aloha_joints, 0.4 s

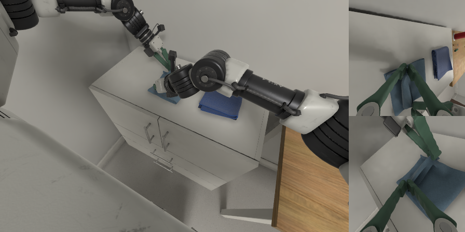R joints 112 -11 -87 78 -44 -30 -69, 588 306 847, 37 64 -67, 77 -61 -16, 1. L joints -46 132 67 76 -44 34 -65, 721 313 845, 17 -58 -80, -31 -80 52, 3. Torso joints 301. Camera 222 34 1279, 49 26 -83, 47 -88 0
[-0.795, 2.311, 1.169, 1.326, -0.776, 0.593, -1.134, 0.02, 1.962, -0.184, -1.516, 1.360, -0.763, -0.526, -1.200, 0.00, 0.301]

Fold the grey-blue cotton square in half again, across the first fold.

[-0.805, 2.308, 1.137, 1.280, -0.767, 0.626, -1.172, 0.02, 1.927, -0.237, -1.522, 1.278, -0.720, -0.532, -1.259, 0.04, 0.298]
